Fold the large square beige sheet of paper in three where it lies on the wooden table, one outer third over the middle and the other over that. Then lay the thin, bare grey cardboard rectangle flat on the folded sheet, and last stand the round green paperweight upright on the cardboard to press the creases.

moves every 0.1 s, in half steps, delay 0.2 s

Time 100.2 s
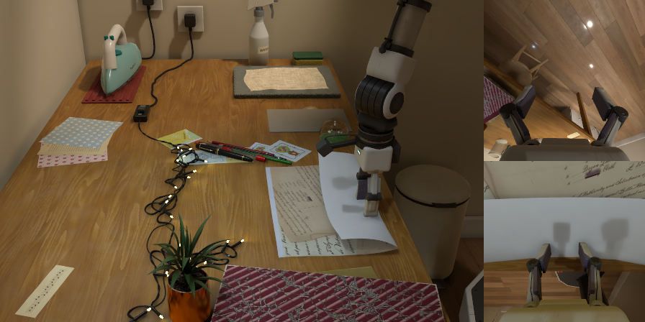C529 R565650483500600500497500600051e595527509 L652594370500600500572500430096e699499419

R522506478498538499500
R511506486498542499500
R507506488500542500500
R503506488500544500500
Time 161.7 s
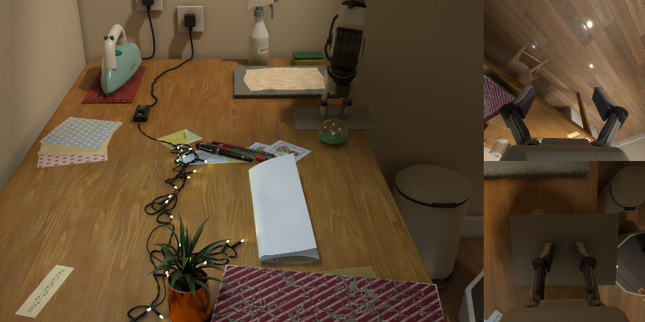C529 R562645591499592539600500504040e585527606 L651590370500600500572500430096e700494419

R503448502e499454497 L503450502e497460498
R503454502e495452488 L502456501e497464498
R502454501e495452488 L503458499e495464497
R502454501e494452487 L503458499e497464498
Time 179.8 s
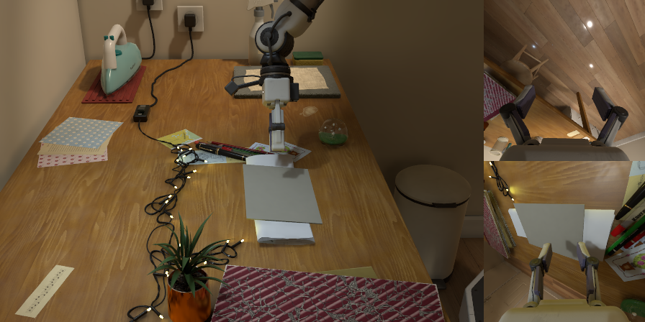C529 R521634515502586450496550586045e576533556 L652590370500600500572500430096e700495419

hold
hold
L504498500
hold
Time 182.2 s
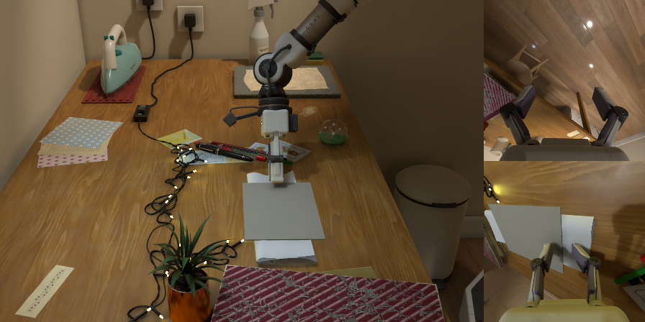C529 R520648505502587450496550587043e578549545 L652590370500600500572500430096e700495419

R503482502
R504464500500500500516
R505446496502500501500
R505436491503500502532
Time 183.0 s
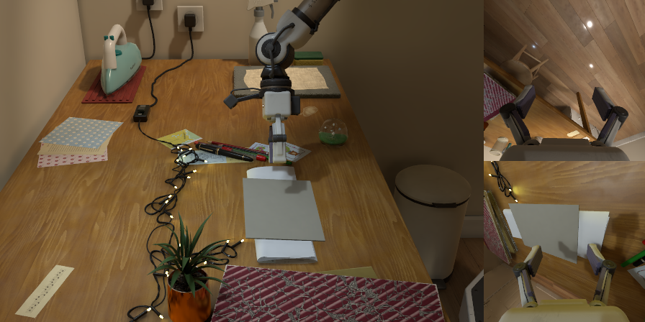C529 R521633503502588453496547588092e577534546 L652590370500600500572500430096e700495419

R528464512
hold
R505494503503500499500
hold
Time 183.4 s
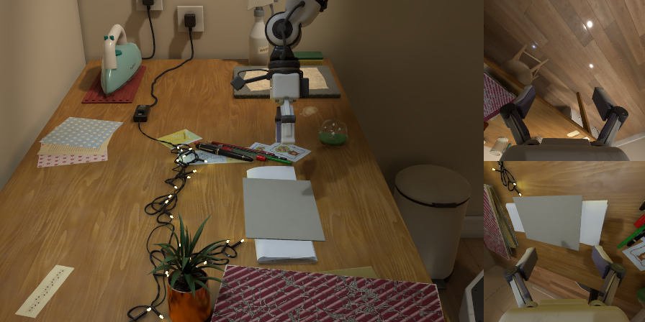C529 R524627505502591459496541591092e578523548 L652590370500600500572500430096e700495419

hold
R504498500
hold
hold
R504498500
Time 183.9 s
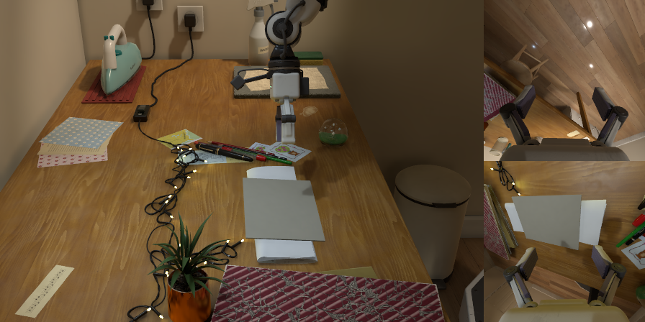C529 R524627505502591459496541591092e578524548 L652590370500600500572500430096e700495419

hold
hold
R503496502
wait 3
R499494506497502505500
R490492517496506511500
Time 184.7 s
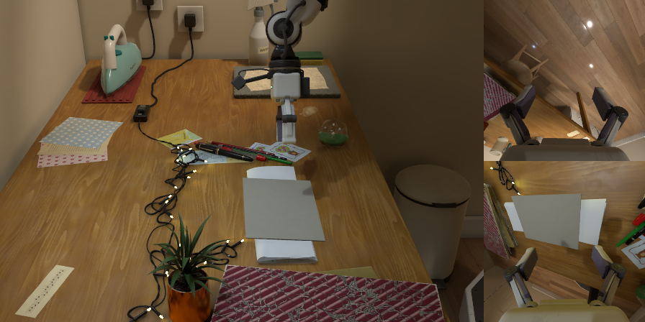C529 R524627505502591459496541591092e578523548 L652590370500600500572500430096e700495419

R480488534491510520500
R475488550491512527500
R476488569492516533500
R484490586498520536500
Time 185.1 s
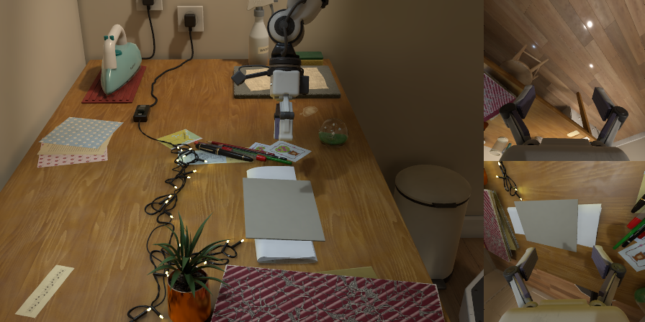C529 R522626509493589456496544590092e577520556 L652590370500600500572500430096e700495419

R498494601506524534500
R523502611515526530500
R551508614525524521500
R580516608532518512500
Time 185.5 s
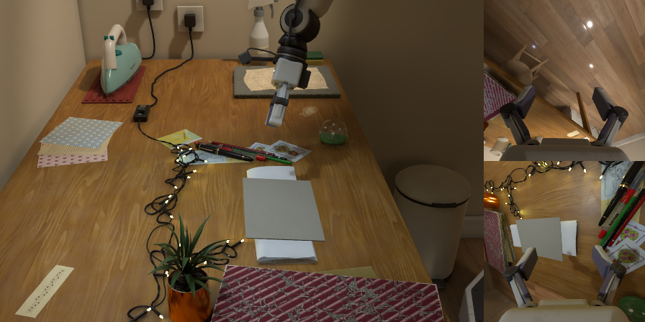C529 R519625525468585459498543590092e578515576 L652590370500600500572500430096e700495419

R606520600539512500500
R626520586540504491500
R634516567538498483500
R630510551533492480500
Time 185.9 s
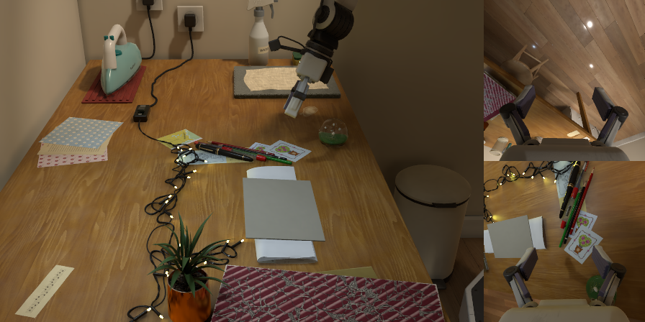C529 R534628545459589480506524597092e583517598 L652590370500600500572500430096e700496419

R610504537528490480500
R587500526522490483500
R555496516514494488500
R527496509
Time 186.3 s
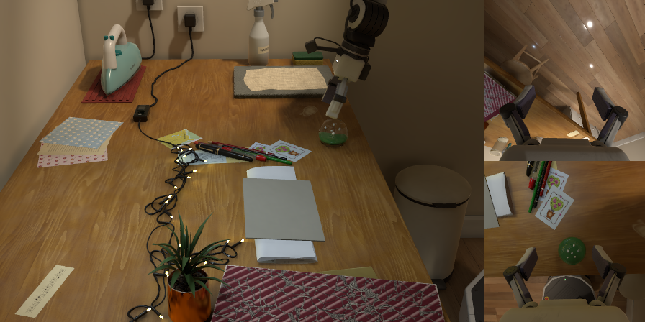C529 R557630554470595496502505600092e587522609 L652590370500600500572500430096e700496419

hold
R503498502
hold
hold
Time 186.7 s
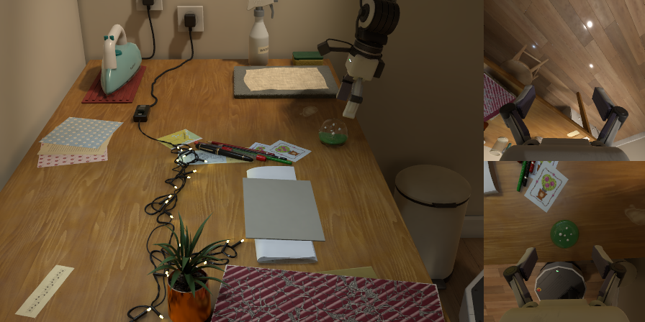C529 R562630555474597500501500600092e588522610 L652590370500600500572500430096e700496419

R489530503
R479564504
R480574502
R488558497
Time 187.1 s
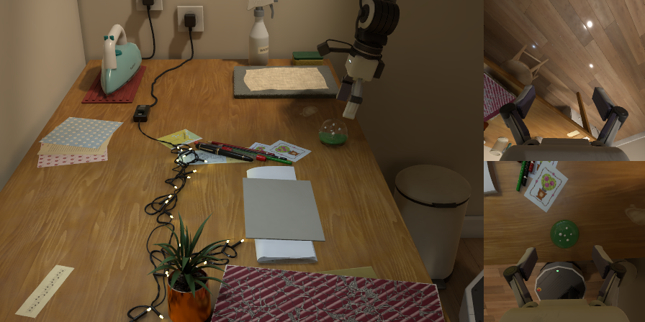C529 R560636556474597500501500600092e584520600 L652590370500600500572500430096e700496419

R494544499
R496538502
R499526502
hold
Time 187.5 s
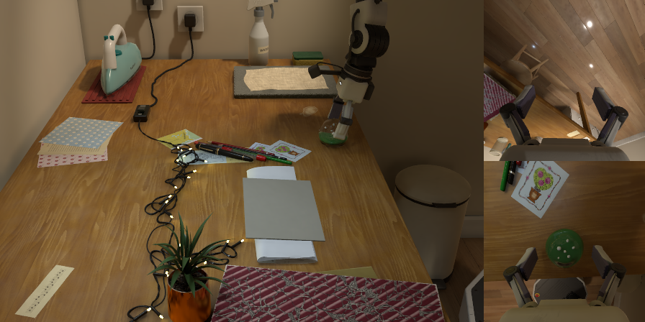C529 R557646555474597500501500600092e579521586 L651590370500600500572500430096e700495419

hold
R502496501500498500460
R503496502500498500460
R502496501500500500460
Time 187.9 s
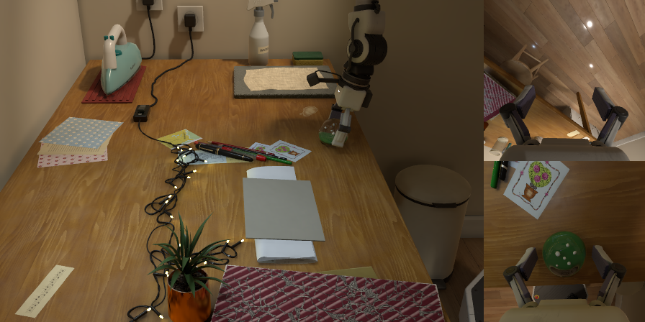C529 R557648555474597500501500600092e578522584 L652590370500600500572500430096e700495419

R502498501
hold
hold
hold
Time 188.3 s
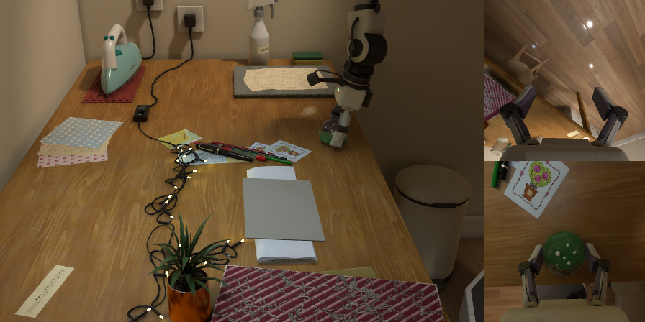C529 R557648555475597500501500600069e578522584 L652590370500600500572500430096e700496419

hold
R499472495
R495450485
R489442468
R485452454500498500500
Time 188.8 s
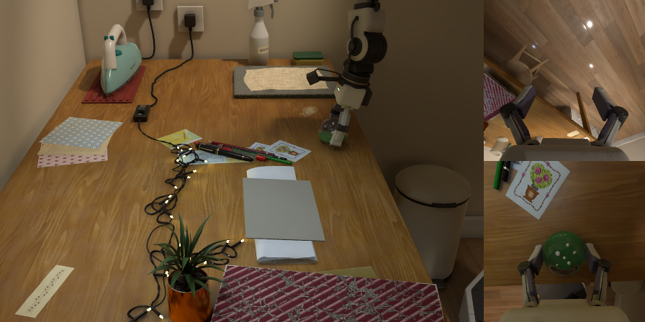C529 R556644554475597500501500600069e579520587 L651590370500600500572500430096e700496419

R480460444
R477466440500496500500
R468476428499496502500
R460486414499494502500
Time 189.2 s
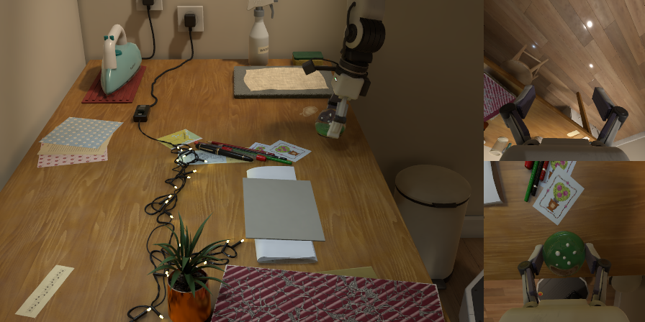C529 R551637543475597500499500600069e579513577 L652590369500600500572500430096e700496419

R456490402499494502500
R457492400499494502500
R460490407499494502500
R463492413499494502500
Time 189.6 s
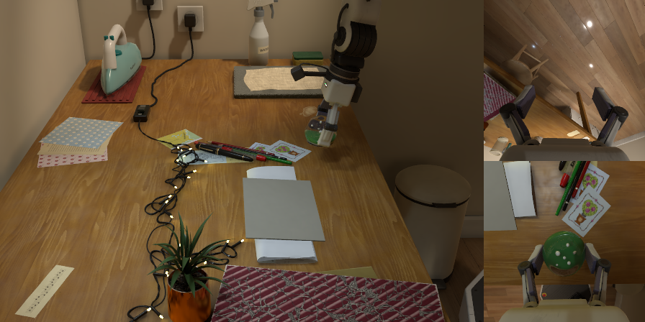C529 R543636526475597499496500600069e580511554 L651590369500600500572500430096e700495419

R464490419499494502500
R464492419
R462492415499494502500
R458492406499494502500
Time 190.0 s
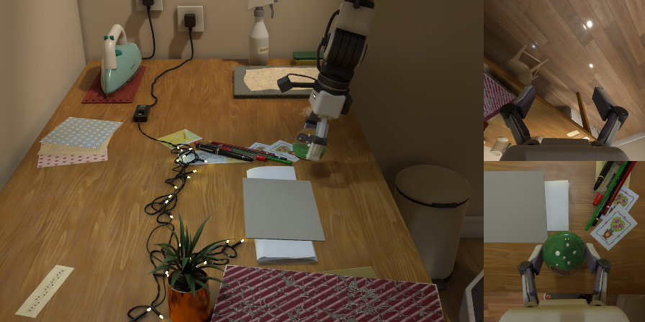C529 R536635512475597499493499600069e583514537 L652590370500600500572500430096e700495419

R456490402499494502500
R457492400499494502500
R467504418
R475516436497496501500
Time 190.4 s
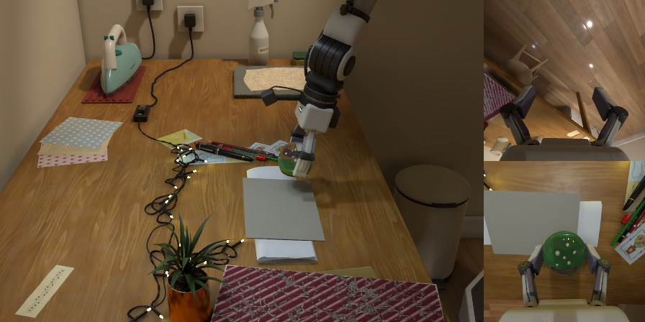C529 R526635491475597498489499599069e586523524 L652590369500600500572500430096e700495419

R480524451
R480524458499496502500
R488516472
hold
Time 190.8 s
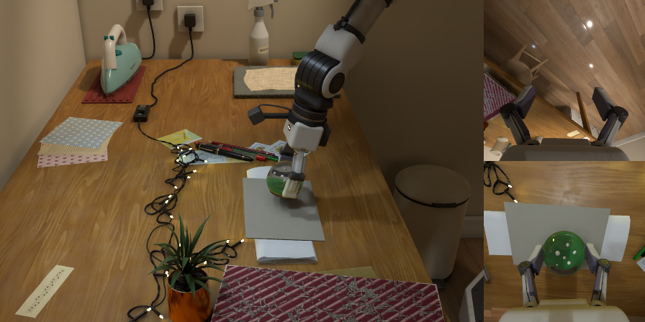C529 R522639482475597497487500599069e588536517 L652590370500600500572500430096e700495419

hold
hold
hold
hold
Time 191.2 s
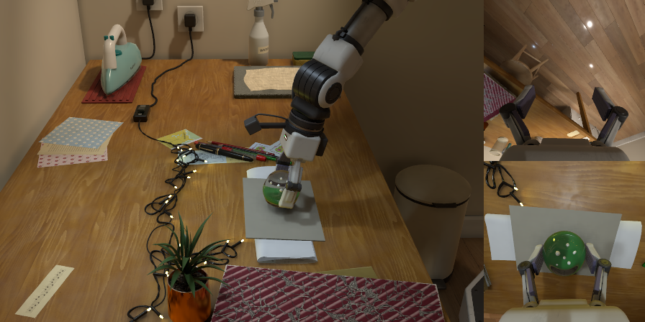C529 R522641481474597497486500599069e589539516 L652590370500600500572500430096e700495419

hold
R502492504
R502492504
hold
hold
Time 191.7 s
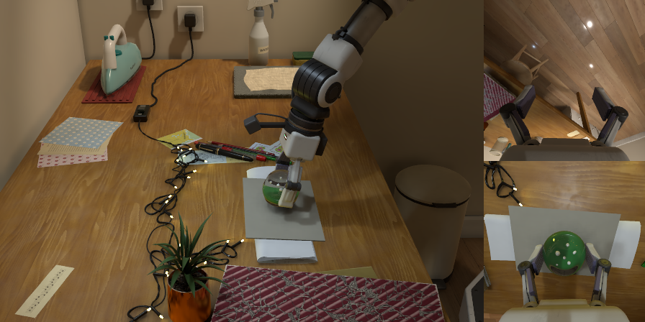C529 R521641481474597497486500599069e589539517 L652590370500600500572500430096e700495419

R503508499
R502522497
R504526498
R503518499
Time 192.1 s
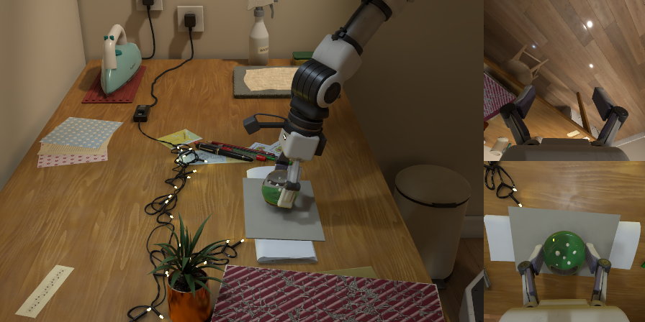C529 R521643481475597497486500599069e589542516 L652590370500600500572500430096e700495419

R503512502
R505510503
hold
hold
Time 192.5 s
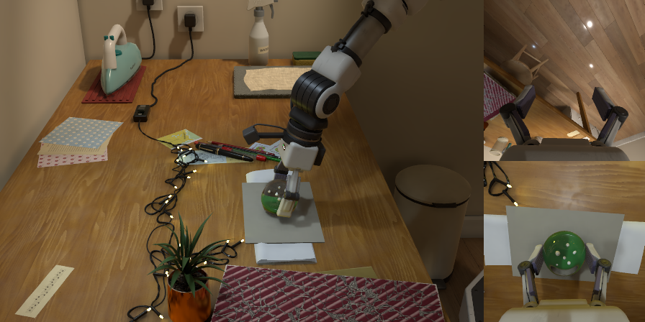C529 R521646480474597497486500599069e589546516 L652590370500600500572500430096e700495419

hold
R503502502
hold
hold
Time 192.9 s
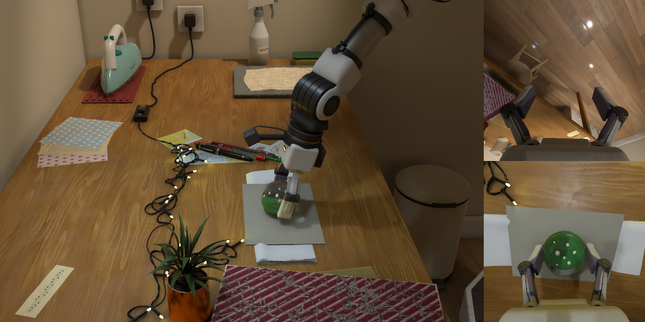C529 R521647480474597497486500599069e589547516 L652590370500600500572500430096e700495419

R503502502498500499527
hold
hold
hold
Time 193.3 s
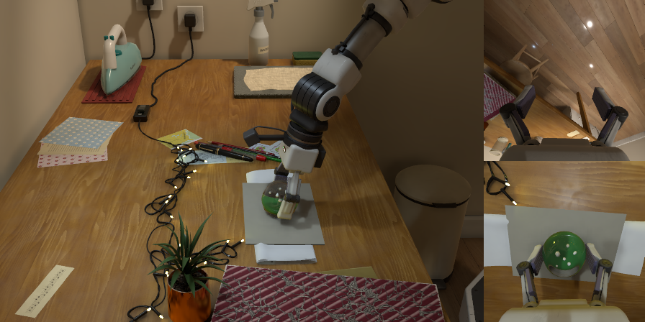C529 R521647480475597496486500599095e589548516 L652590369500600500572500430096e700495419

hold
R508472502
R514438504
R523404504
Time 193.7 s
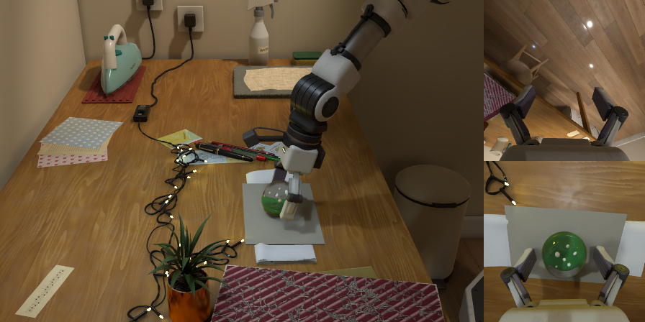C529 R521645480474597496486500599096e589546516 L652590370500600500572500430096e700495419

R537390508
R551392516
R563404528
R568414535
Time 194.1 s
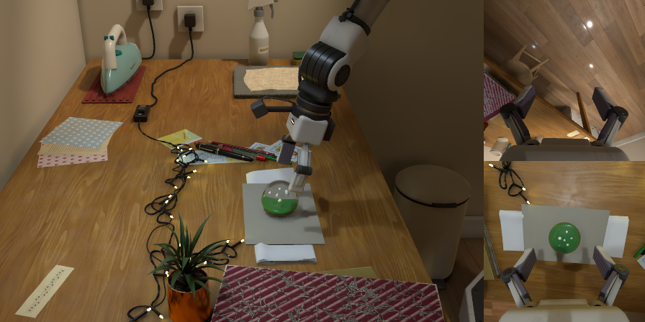C529 R527628481474596495486501599096e589522518 L652590370500600500572500430096e700495419

R569418536
R569418536
R571420537
R554440530
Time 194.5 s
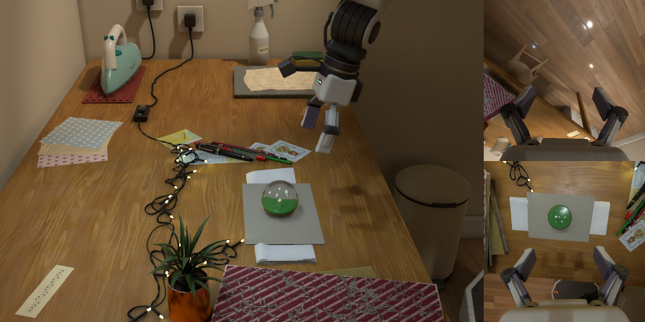C529 R539613487474596495486501599096e593501524 L652590370500600500572500430096e700495419

R531468518
hold
hold
hold
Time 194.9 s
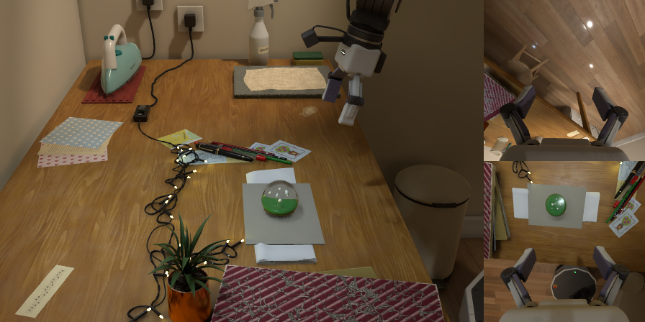C529 R546605491474597496486501599096e596492528 L652590370500600500572500430096e700495419

hold
hold
hold
hold
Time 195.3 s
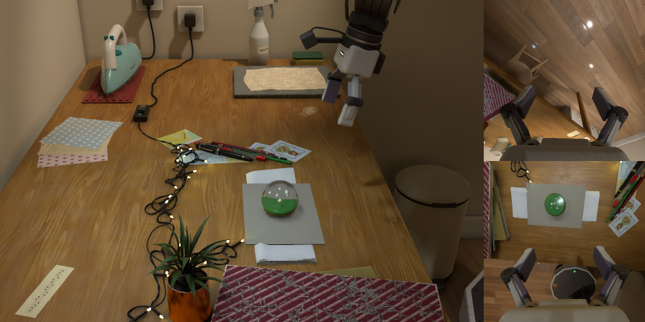C529 R546605491475597496486500599096e596492528 L652590370500600500572500430096e700495419

hold
hold
hold
hold
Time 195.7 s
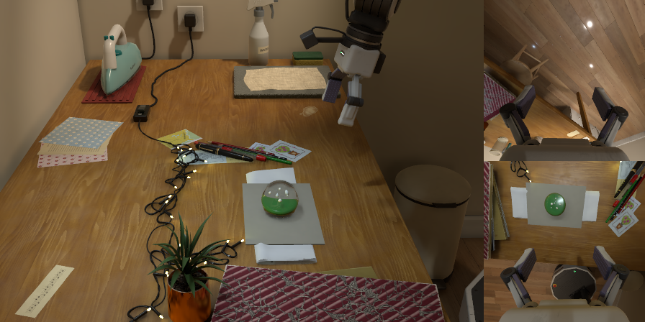C529 R545605491475597496486500599096e596492528 L652590370500600500572500430096e700495419

hold
hold
hold
hold
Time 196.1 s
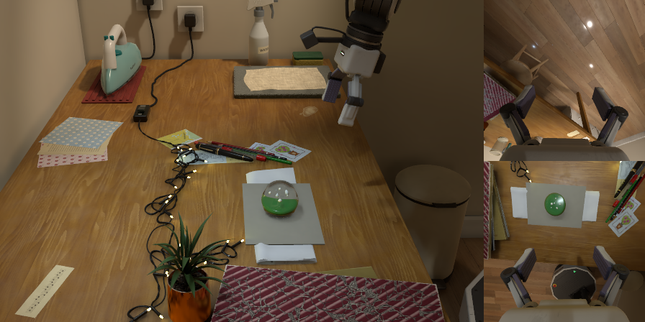C529 R546605491475597496486500599096e596492528 L652590370500600500572500430096e700495419

done
